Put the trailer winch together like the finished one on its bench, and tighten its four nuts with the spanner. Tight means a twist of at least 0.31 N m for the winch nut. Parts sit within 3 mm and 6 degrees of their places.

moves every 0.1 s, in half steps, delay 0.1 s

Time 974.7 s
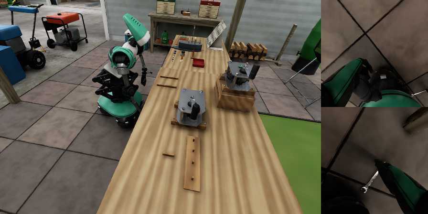C538 R446846585431570517565571471028t555604574i526641600m504653602r483645597l460623585e431717574 L453796734484546413492411454021t517478607i517428608m506456574r490460566l478461559e433671767

hold
R500500500
hold
R500500502m501501499
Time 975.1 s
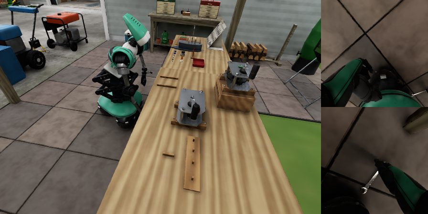C538 R446847585431571517565570471028t555604574i526641600m505653603r483645597l460623585e431717574 L453796734483546413492411454021t517478607i517428608m506456574r490460566l478461559e433671767

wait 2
R500500500
R500502500
hold
R500500500500500500500m502502497
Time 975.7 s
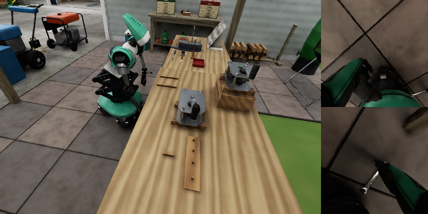C538 R446847585432571517565570471027t555604574i526641600m504652604r483645597l460623585e432717576 L453796734484546413491411454021t517478607i517428608m506456574r490460566l478461559e433671767

R498500500502500502500
Rm502503496
Rm501502497
Rm501503497
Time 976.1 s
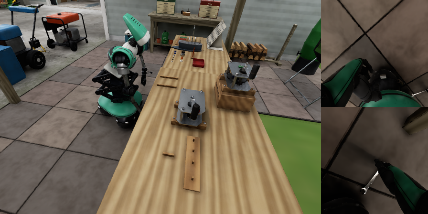C538 R446847585432572516566569470028t555604574i526641600m505652603r483645597l460623585e431717575 L453796734484546413492411454021t517478607i517428608m506456574r490460566l478461559e433671767

hold
hold
R498494500503498507500
R498486500m501504496
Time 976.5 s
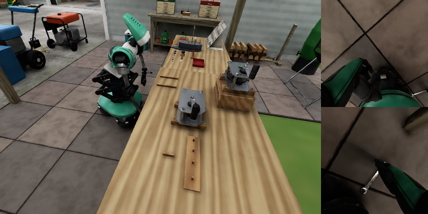C538 R446847585432571516566569470028t555604574i526641600m505652603r483645597l460623585e431717575 L453796734483546413492411454021t517478607i517428608m506456574r490460566l478461559e433671767

R502480500
R502478498m500502498
R507480497499500494500m499500500
R511480494496500487500m499499501
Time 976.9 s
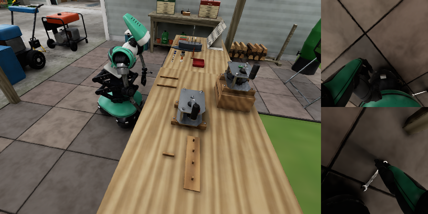C538 R446844585430570517564571471029t555604574i526641600m506656599r483645597l460623585e429717570 L453796734484546413492411454021t517478607i517428608m506456574r490460566l478461559e433671767

R522478492492500476500i500500499m499498501
R537476488488500465500m500498502
R556476482486500455500i500500499m500498501
R573476477483500448500i501504495m500504494
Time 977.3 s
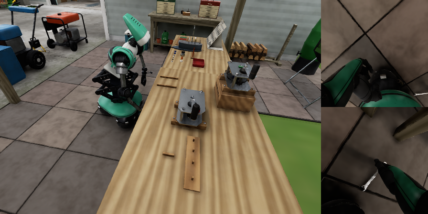C538 R453839582446583511577555467026t555604574i526639603m505650606r483645597l460623585e419714560 L453796734484546413492411454021t517478607i517428608m506456574r490460566l478461559e433671767

R584480473482502446500
R587484469482502444500m499506491e482508519
R583492468482500446500i500504495m499505492
R576498473483500450500m499504493
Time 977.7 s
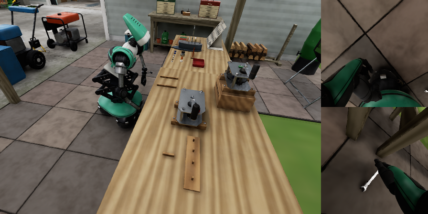C538 R469836577476597501590523462027t555604574i527640601m505652604r483645597l460623585e416714562 L453796734484546413492411454021t517478607i517428608m506456574r490460566l478461559e433671767

R558502482485500461500m500503493
R541502487489500470500
R524502492492500478500m500501495
R515500497495500485500m500499502
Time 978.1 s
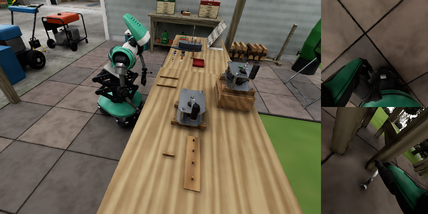C538 R483836572504600491592492462029t555604574i526641600m504655599r483645597l460623585e418717570 L453796734484546413492411454021t517478607i517428608m506456574r490460566l478461559e433671767

R508500499m500498505
Rm500497506
R500500500m500499502
hold
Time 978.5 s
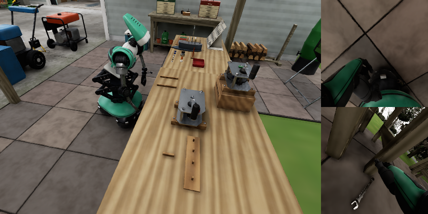C538 R485837571511599489591485462028t555604574i526641600m504654601r483645597l460623585e421718572 L453796734483546413492411454021t517478607i517428608m506456574r490460566l478461559e433671767

hold
hold
R502500500
hold
R502498498
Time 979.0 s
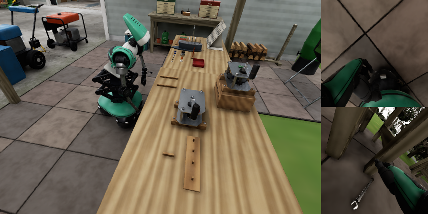C538 R486837571511599489591486462028t555604574i526641600m504654601r483645597l460623585e421718572 L453796734483546413492411454021t517478607i517428608m506456574r490460566l478461559e433671767

R502498498
hold
R504500501
hold
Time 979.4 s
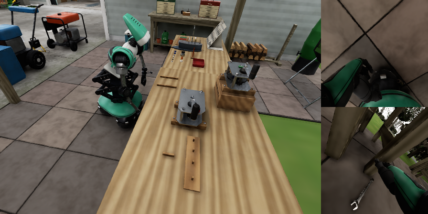C538 R486836571511599489591486462028t555604574i526641600m504654601r483645597l460623585e421718572 L453796734483546413492411454021t517478607i517428608m506456574r490460566l478461559e433671767

R502498500
R502498500
hold
R502500498
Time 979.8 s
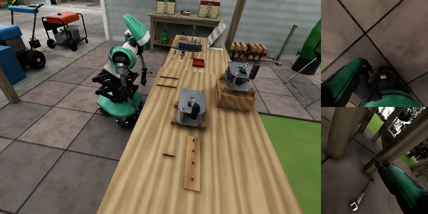C538 R487836571511599489591486462028t555604574i526641600m504654601r483645597l460623585e421718572 L453796734483546413492411454021t517478607i517428608m506456574r490460566l478461559e433671767

R502500498
hold
R500500500m501500500
Ri500500499m501500500
hold
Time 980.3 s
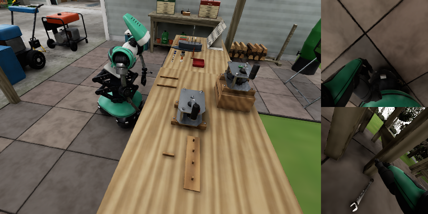C538 R487836571511599489591485462028t555604574i526641600m504653602r483645597l460623585e422718572 L453796734483546413492411454021t517478607i517428608m506456574r490460566l478461559e433671767

Ri500500499
R500498500i501504495
hold
hold
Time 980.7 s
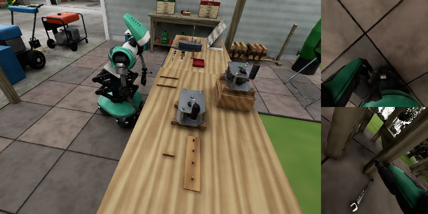C538 R487836571511599489591485462027t555604574i526639602m504653602r483645597l460623585e422718572 L453796734483546413492411454021t517478607i517428608m506456574r490460566l478461559e433671767

R498500502502500502500
R493500503501500504500
R485502505502500509500i500503496
R478504508506500513500
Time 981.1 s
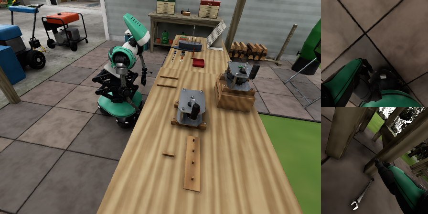C538 R486836571509599490592488462028t555604574i527640601m505653602r483645597l460623585e421718572 L453796734483546413492411454021t517478607i517428608m506456574r490460566l478461559e433671767

R469504513507500520500
R463504514507500526500
R459504515509500528500
R456504518511500528500
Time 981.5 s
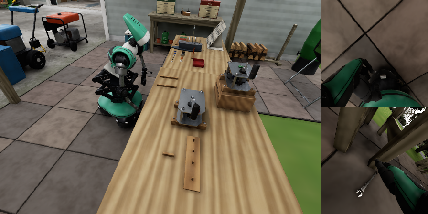C538 R477838574492600495592506461028t555604574i526640601m505653602r483645597l460623585e416717569 L453796734483546413492411454021t517478607i517428608m506456574r490460566l478461559e433671767

R456506520511500530500
R456506520511500530500
R460506519511498530500
R464506518511500530500
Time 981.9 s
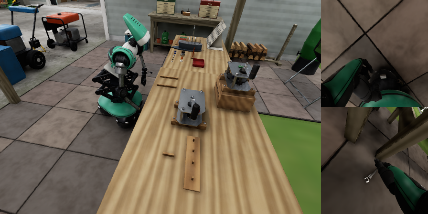C538 R467839579471596503589528463028t555604574i526640601m505653602r483645597l460623585e416716565 L453796734483546413492411454021t517478607i517428608m506456574r490460566l478461559e433671767

R470508519511500530500
R472510517511500530500
R477508516511500530500
R478508518511500530500
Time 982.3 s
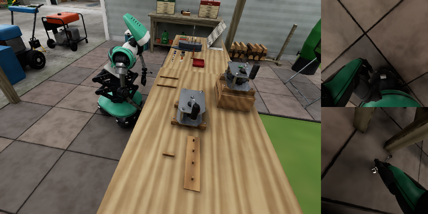C538 R461840583451587509580549466028t555604574i526640601m505653602r483645597l460623585e421716566 L453796734483546413492411454021t517478607i517428608m506456574r490460566l478461559e433671767

R479508516511500530500
R479508516509500528500
R481506515508500524500
R485506514507500520500
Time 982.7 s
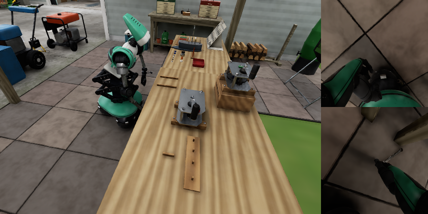C538 R456841586437576514570564469028t555604574i526640601m505653602r483645597l460623585e427717569 L453796734483546413492411454021t517478607i517428608m506456574r490460566l478461559e433671767

R492504509506500513500
R495502505502500509500
hold
hold
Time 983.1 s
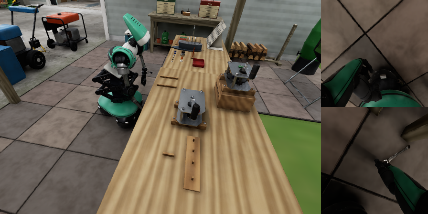C538 R454842588430569517564571471028t555604574i526640601m505653602r483645597l460623585e432717574 L453796734483546413492411454021t517478607i517428608m506456574r490460566l478461559e433671767

hold
hold
B505500500
B515500500
B523500500
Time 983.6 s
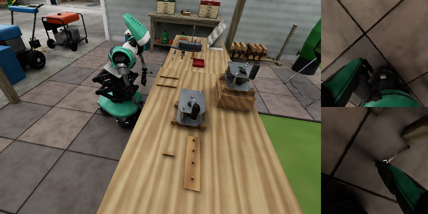C538 R456842587430570517564571471028t555604574i526640601m505653602r483645597l460623585e432717574 L454796734484546413491411454021t517478607i517428608m506456574r490460566l478461559e434671767

B525500500
B520500500
B511500500
hold
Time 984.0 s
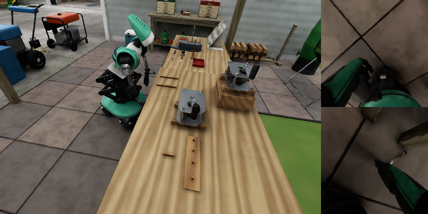C538 R464842586430569517564571471028t555604574i526641601m505653602r483645597l460623585e441717572 L464796732483546413492411454021t517478607i517428608m506456574r490460566l478461559e443671765

hold
hold
hold
hold
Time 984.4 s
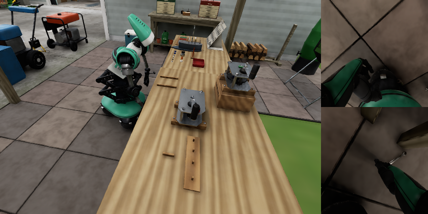C538 R465842586430570517564571471028t555604574i526641601m505653602r483645597l460623585e442717572 L464796732483546413492411454021t517478607i517428608m506456574r490460566l478461559e444671765

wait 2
R500500500
R500502500
hold
R500504502
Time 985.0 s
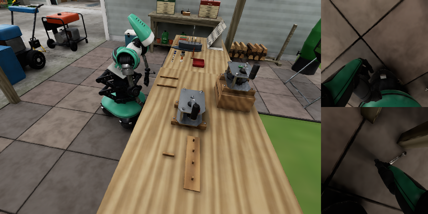C538 R465842586430570517564571471028t555604574i526641601m505653602r483645597l460623585e442717572 L464796732483546413492411454021t517478607i517428608m506456574r490460566l478461559e444671765

R500508500
R500510500
R502510498
R500510500
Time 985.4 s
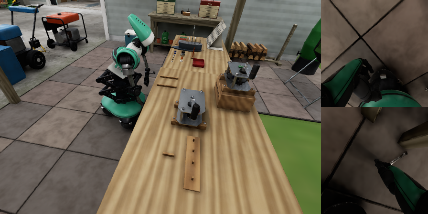C538 R465844586430570517564571471028t555604574i526641601m505653602r483645597l460623585e445717575 L464796732483546413492411454021t517478607i517428608m506456574r490460566l478461559e443671765

R500508500
R500506500
hold
R500502500
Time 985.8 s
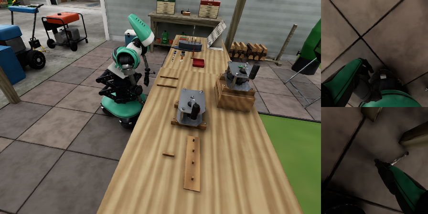C538 R465846586430570517564571471028t555604574i526641600m505653602r483645597l460623585e449717580 L464796732483546413492411454021t517478607i517428608m506456574r490460566l478461559e444671765

hold
hold
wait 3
R498500498
R496500497
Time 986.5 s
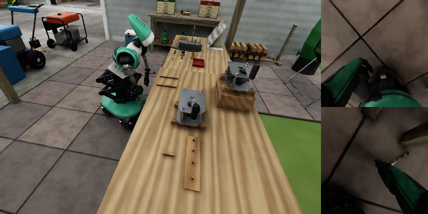C538 R465846586430570517564571471028t555604574i526641600m505653602r483645597l460623585e450717581 L464796732483546413492411454021t517478607i517428608m506456574r490460566l478461559e444671765

R496500497
R494500497
R492500497
R489500496
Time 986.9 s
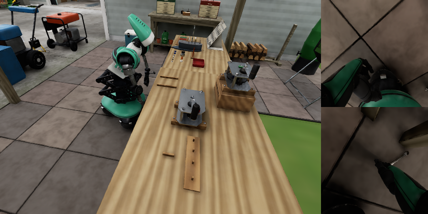C538 R464846585430570517564571471028t555604574i526641600m505653602r483645597l460623585e449717580 L464796732483546413492411454021t517478607i517428608m506456574r490460566l478461559e443671765

R488498498
R486498497
R488500498
R486500497
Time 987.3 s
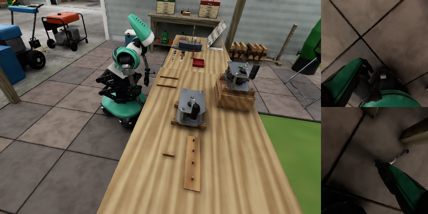C538 R461846585430570516564571471028t555604574i526641600m505654602r483645597l460623585e445717577 L464796732483546413492411454021t517478607i517428608m506456574r490460566l478461559e443671765

R486500497
R486500497
R488500498m499500501
R486500497
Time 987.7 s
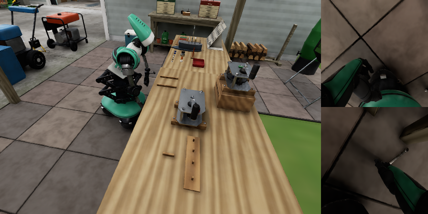C538 R459846584430570516564571471028t555604574i526641600m505654601r483645597l460623585e442718575 L464796732483546413492411454021t517478607i517428608m506456574r490460566l478461559e443671765

R488500498m499499501
R488500498m499499501
R488498498
R488498498m500499500
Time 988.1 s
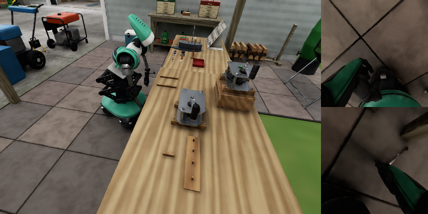C538 R457846584430570516564571471028t555604574i526641600m504654602r483645597l460623585e440718574 L464796732483546413492411454021t517478607i517428608m506456574r490460566l478461559e443671765

R489498496502500502500i500500499m501499500
R489498496
R489498496i500500499m500499501
R489498496500500502500i500504495m500501500
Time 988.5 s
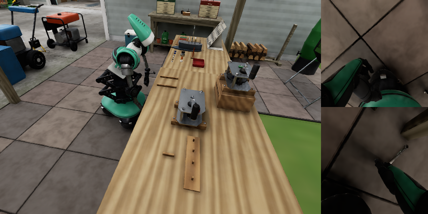C538 R454846583430569517564572472027t555604574i526639602m505653601r483645597l460623585e438718572 L464796732483546413492411454021t517478607i517428608m506456574r490460566l478461559e443671765

R491498496m500499502
R491498496501500504500m500500501
R492498499i501504495
hold
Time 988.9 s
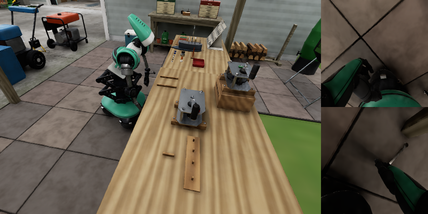C538 R452845582429568517563573472028t555604574i526640601m505653602r483645597l460623585e437718571 L464796732483546413492411454021t517478607i517428608m506456574r490460566l478461559e444671765

R496500499
Rm499497503
hold
Rm500501499
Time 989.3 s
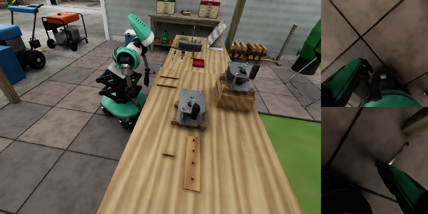C538 R451845582428567517562573472028t555604574i527641600m505653603r483645597l460623585e437718571 L464796732483546413492411454021t517478607i517428608m506456574r490460566l478461559e444671765

Rm500502497
R500496500
R500492502
R496488501498500498500
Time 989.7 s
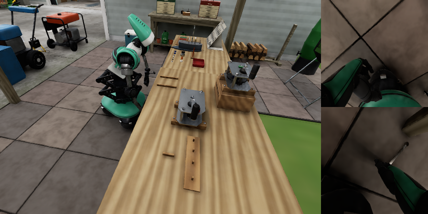C538 R451845582428567517562573472028t555604574i527641600m504653602r483645597l460623585e436718571 L464796732483546413492411454021t517478607i517428608m506456574r490460566l478461559e444671765

R494482501499500496500
R494482501
R496486501500500498500
R496492501
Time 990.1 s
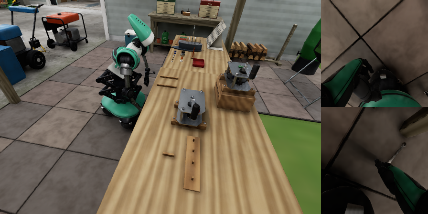C538 R451842582430569517564572472028t555604574i527641600m504653602r483645597l460623585e431717566 L464796732483546413492411454021t517478607i517428608m506456574r490460566l478461559e443671765

hold
hold
hold
B504498500
B512495500
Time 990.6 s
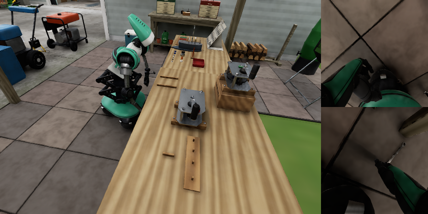C538 R450841582430569517564571472028t555604574i527641600m504653602r483645597l460623585e430716564 L464796732484546413491411454021t517478607i517428608m506456574r490460566l478461559e444671764

B523490500
R500502500500500500500i500500499 B531487500
B534485500
Ri500500499 B533485500
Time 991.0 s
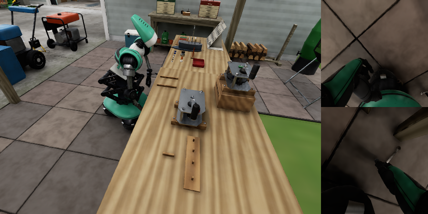C538 R459841577430569517564571472027t555604574i526640602m504653602r483645597l460623585e437716559 L473796726484546413492411454021t517478607i517428608m506456574r490460566l478461559e451671760

R500498500i500504495 B529487500
B521491500
B511496500
hold
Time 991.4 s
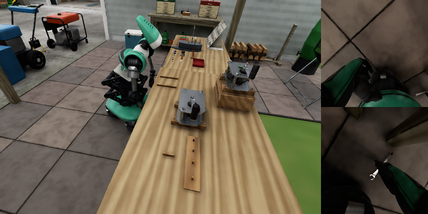C538 R469841570430569517564572472027t555604574i526640601m504653602r483645597l460623585e447716552 L482796720483547413492412454021t517478607i517428608m506456574r490460566l478461559e461671753

hold
hold
hold
hold
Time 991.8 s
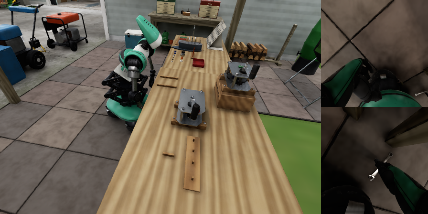C538 R469841570430569517564571472028t555604574i526640601m504653602r483645597l460623585e448716552 L482796720483546413492411454021t517478607i517428608m506456574r490460566l478461559e462671752

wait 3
R502500498
R507502497500500498500
R511502496
R511502494498500498500
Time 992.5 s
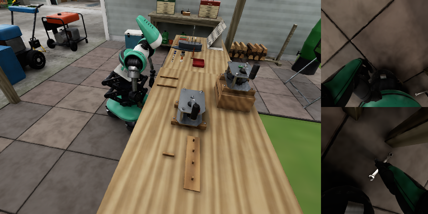C538 R470842570430570517565571472028t555604574i526640601m504653602r483645597l460623585e449716552 L482796720483546413492411454021t517478607i517428608m506456574r490460566l478461559e462671752

R511502494498500498500
R509502494
R509500494500500498500
R511500496501500496500
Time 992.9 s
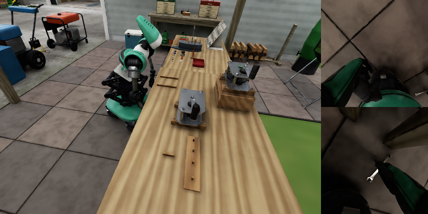C538 R472842568431571516565570471028t555604574i526640601m504653602r483645597l460623585e450716552 L482796720483546413492411454021t517478607i517428608m506456574r490460566l478461559e462671752

R511502496
R511502494498500498500
R509502494
R509502494
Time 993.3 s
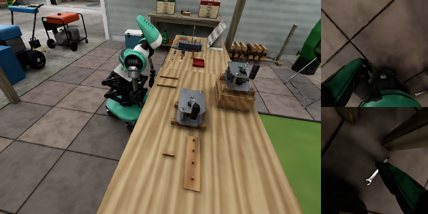C538 R474842567433572516567569471028t555604574i526640601m504653602r483645597l460623585e451716553 L482796720483546413492411454021t517478607i517428608m506456574r490460566l478461559e462671752

R511502496500502498500
R511502494
R509502494500500498500
R509502496
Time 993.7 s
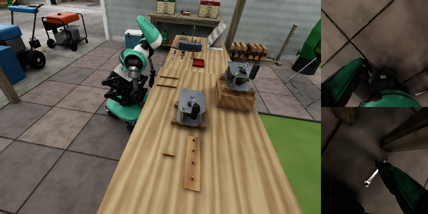C538 R476843566433573517567568471028t555604574i526640601m504653602r483645597l460623585e453717554 L482796720483546413492411454021t517478607i517428608m506456574r490460566l478461559e462671752

R509502496498500498500
R511502494
R513502494
R513502496
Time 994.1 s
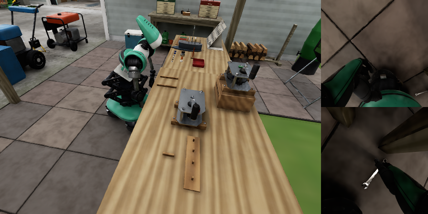C538 R478844565434574516568567470028t555604574i526640601m504653602r483645597l460623585e455717555 L482796720483546413492411454021t517478607i517428608m506456574r490460566l478461559e462671752

R511502496
R509502496
R507500497500500498500
hold
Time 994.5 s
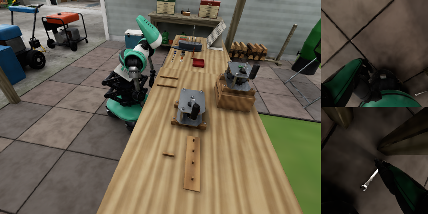C538 R480844564434574516568567470028t555604574i526640601m504653602r483645597l460623585e457717556 L482796720483546413492411454021t517478607i517428608m506456574r490460566l478461559e462671752

hold
R500500500
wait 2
R500502500
hold
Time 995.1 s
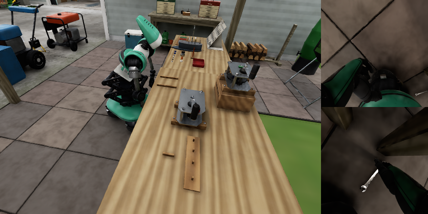C538 R481844564435574516568567470028t555604574i526640601m504653602r483645597l460623585e457717556 L482796720483546413492411454021t517478607i517428608m506456574r490460566l478461559e462671752

R500502500
R500502500
R500504500
R500504500
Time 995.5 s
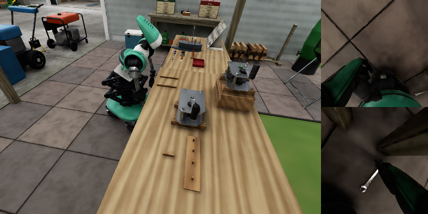C538 R481845564435574516568567470028t555604574i526641601m504653602r483645597l460623585e458717556 L482796720483546413492411454021t517478607i517428608m506456574r490460566l478461559e462671752

R500504500
hold
R500502500
R500504500
